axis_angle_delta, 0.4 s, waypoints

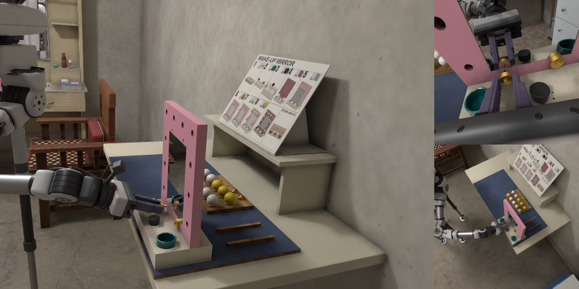R 748 -322 71, 85 39 -34, 41 -91 0, 21. Base. Camera 909 -1170 501, -2 96 -28, 100 4 7

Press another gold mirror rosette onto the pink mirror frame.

position: 0.3 0.1 -0.1; rotation: -0.23 -0.82 0.53 0.3; gripper: 1.4
base: 0.0 0.0 0.0
